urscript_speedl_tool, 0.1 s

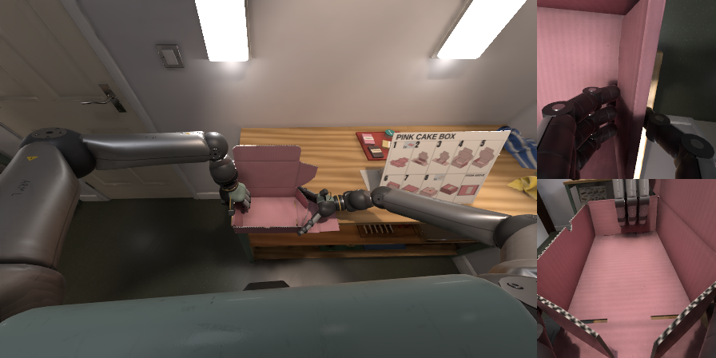R 108 642 316, -95 32 -1, -1 0 100, 126, tips 0 -93 134, 23 102 130, 0 92 137, -23 91 138. L -118 639 332, 7 100 0, -100 7 -3, 19, tips 0 20 146, 23 -15 147, 0 -17 146, -23 -16 147. Base. Head -4 54. Camera 1501, 0 81 59, 100 0 0

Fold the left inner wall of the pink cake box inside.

speedl(in_tool([0.000, 0.000, 0.000, 0.00, 0.00, 0.00]), a=5) # right
rq_move(0) # right
set_thumb([0.000, 0.000, 0.000]) # right
set_index([0.000, -0.023, 0.014]) # right
set_middle([0.000, -0.031, 0.014]) # right
set_ring([0.000, 0.000, 0.000]) # right
speedl(in_tool([0.000, 0.000, 0.000, 0.00, 0.00, 0.00]), a=5) # left
rq_move(223) # left
set_thumb([0.000, 0.000, 0.000]) # left
set_index([0.000, 0.000, 0.000]) # left
set_middle([0.000, 0.000, 0.000]) # left
set_ring([0.000, 0.000, 0.000]) # left
set_base([0.000, 0.000, 0.00])
set_head([0.00, 0.00])
